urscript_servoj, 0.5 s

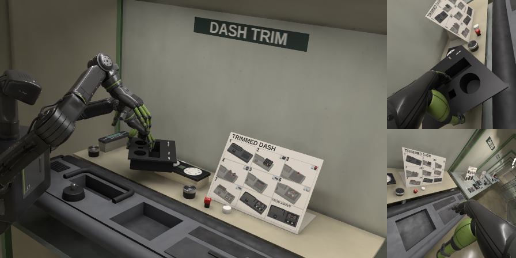R joints 132 2 -76 72 -90 105 -109, 421 71 384, 0 0 -100, 100 0 0, 96, tips 15 -12 123, 21 106 124, 4 106 125, -13 107 122, -28 104 102. L joints 108 104 -85 115 82 -81 21, 349 508 124, -7 1 -100, -98 -20 7, 81, tips 16 1 124, 24 -95 125, 6 -95 125, -10 -43 56, -22 -42 51. Torso joints 366. Base. Camera 782 -1330 887, -10 94 -33, 99 13 8
servoj([2.3040, 0.0279, -1.3197, 1.2510, -1.5659, 1.8379, -1.9060]) # right
rq_move(0) # right
set_thumb([0.015, -0.012, 0.123]) # right
set_index([0.021, 0.106, 0.124]) # right
set_middle([0.004, 0.106, 0.125]) # right
set_ring([-0.013, 0.107, 0.122]) # right
set_little([-0.028, 0.104, 0.102]) # right
servoj([1.8771, 1.8068, -1.4891, 1.9997, 1.4248, -1.4200, 0.3735]) # left
rq_move(39) # left
set_thumb([0.016, 0.001, 0.124]) # left
set_index([0.024, -0.095, 0.125]) # left
set_middle([0.006, -0.095, 0.125]) # left
set_ring([-0.010, -0.043, 0.056]) # left
set_little([-0.022, -0.042, 0.051]) # left
set_torso([0.366])
set_base([0.000, 0.000, 0.0000])

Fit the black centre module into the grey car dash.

servoj([2.3053, 0.0280, -1.3189, 1.2505, -1.5651, 1.8389, -1.9063]) # right
servoj([1.8617, 1.7048, -1.5017, 1.9927, 1.5818, -1.3379, 0.1120]) # left
rq_move(78) # left
set_thumb([0.017, -0.039, 0.121]) # left
set_index([0.022, -0.072, 0.125]) # left
set_middle([0.006, -0.076, 0.123]) # left
set_ring([-0.010, -0.042, 0.056]) # left
set_base([0.000, 0.000, -0.0001])
